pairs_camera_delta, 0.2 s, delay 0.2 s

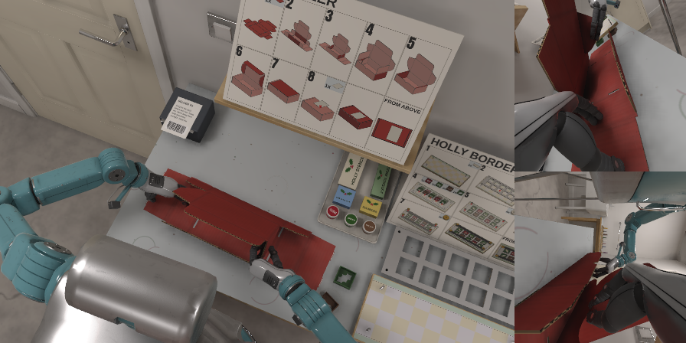R 20 195 1368, 2 -51 86, -96 -25 -13, 1, tips 14 32 125, 21 47 125, 5 47 123. L -243 77 1491, 1 38 93, -100 -3 2, 71, tips 16 -4 124, 21 -90 125, 4 -89 125. Base. Camera 2281, 0 -39 -92

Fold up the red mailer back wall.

R: position x=-5 y=+17 z=+16 rotation rx=+1.2 ry=-2.5 rz=-1.9 grip=-1 thumb thumb_x=+7 thumb_y=+13 thumb_z=-4 index index_x=+0 index_y=-2 index_z=-2 middle middle_x=-1 middle_y=-1 middle_z=+0 | L: position x=-3 y=+5 z=+11 rotation rx=-0.5 ry=-1.0 rz=+0.5 grip=-1 thumb thumb_x=-2 thumb_y=-3 thumb_z=+0 index index_x=+0 index_y=+0 index_z=+0 middle middle_x=-1 middle_y=-5 middle_z=+2
